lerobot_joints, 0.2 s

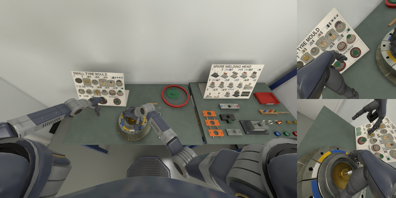R joints -42 18 8 69 22 -56 -45, 418 123 105, 4 1 -100, 34 94 2, 96, tips 16 -23 118, 22 114 120, 5 114 122, -11 110 120, -28 104 102. L joints 75 76 -125 91 48 -22 35, 472 340 171, 0 0 -100, -98 17 0, 96, tips 15 8 124, 24 -102 125, 6 -102 126, -10 -40 66, -21 -39 60. Torso joints 831. Base. Head 0 56. Camera 105 4 830, 56 0 -83, 0 -100 0
{"right_j1.pos": -41.6, "right_j2.pos": 17.7, "right_j3.pos": 8.2, "right_j4.pos": 69.0, "right_j5.pos": 22.1, "right_j6.pos": -55.6, "right_j7.pos": -45.1, "right_grip.pos": 100, "right_thumb_x.pos": 15.5, "right_thumb_y.pos": -22.8, "right_thumb_z.pos": 117.8, "right_index_x.pos": 21.9, "right_index_y.pos": 113.5, "right_index_z.pos": 120.5, "right_middle_x.pos": 4.6, "right_middle_y.pos": 114.0, "right_middle_z.pos": 121.6, "right_ring_x.pos": -11.2, "right_ring_y.pos": 109.8, "right_ring_z.pos": 120.1, "right_little_x.pos": -28.1, "right_little_y.pos": 103.9, "right_little_z.pos": 102.2, "left_j1.pos": 75.3, "left_j2.pos": 76.2, "left_j3.pos": -124.9, "left_j4.pos": 90.9, "left_j5.pos": 47.9, "left_j6.pos": -22.3, "left_j7.pos": 35.4, "left_grip.pos": 100, "left_thumb_x.pos": 15.2, "left_thumb_y.pos": 8.5, "left_thumb_z.pos": 123.8, "left_index_x.pos": 23.8, "left_index_y.pos": -102.2, "left_index_z.pos": 125.5, "left_middle_x.pos": 6.0, "left_middle_y.pos": -102.3, "left_middle_z.pos": 125.6, "left_ring_x.pos": -9.7, "left_ring_y.pos": -40.4, "left_ring_z.pos": 66.0, "left_little_x.pos": -21.0, "left_little_y.pos": -39.3, "left_little_z.pos": 59.6, "t1.pos": 830.6, "forward.pos": 0.0, "left.pos": 0.0, "turn_left.pos": 0.0, "pan.pos": 0.1, "tilt.pos": 55.7}

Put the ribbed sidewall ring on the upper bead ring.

{"right_j1.pos": -41.6, "right_j2.pos": 17.7, "right_j3.pos": 8.1, "right_j4.pos": 70.6, "right_j5.pos": 21.5, "right_j6.pos": -56.9, "right_j7.pos": -44.3, "right_grip.pos": 100, "right_thumb_x.pos": 10.0, "right_thumb_y.pos": -7.5, "right_thumb_z.pos": 121.9, "right_index_x.pos": 20.8, "right_index_y.pos": 97.9, "right_index_z.pos": 125.7, "right_middle_x.pos": 4.4, "right_middle_y.pos": 105.5, "right_middle_z.pos": 122.6, "right_ring_x.pos": -10.9, "right_ring_y.pos": 103.3, "right_ring_z.pos": 121.9, "right_little_x.pos": -28.1, "right_little_y.pos": 103.8, "right_little_z.pos": 102.3, "left_j1.pos": 75.7, "left_j2.pos": 76.0, "left_j3.pos": -124.7, "left_j4.pos": 91.4, "left_j5.pos": 47.3, "left_j6.pos": -22.6, "left_j7.pos": 35.6, "left_grip.pos": 100, "left_thumb_x.pos": 15.2, "left_thumb_y.pos": 8.5, "left_thumb_z.pos": 123.8, "left_index_x.pos": 23.4, "left_index_y.pos": -102.7, "left_index_z.pos": 125.0, "left_middle_x.pos": 6.0, "left_middle_y.pos": -102.1, "left_middle_z.pos": 125.6, "left_ring_x.pos": -9.7, "left_ring_y.pos": -40.4, "left_ring_z.pos": 65.5, "left_little_x.pos": -21.6, "left_little_y.pos": -39.3, "left_little_z.pos": 59.1, "t1.pos": 831.1, "forward.pos": 0.0, "left.pos": 0.0, "turn_left.pos": 0.0, "pan.pos": 0.1, "tilt.pos": 55.7}
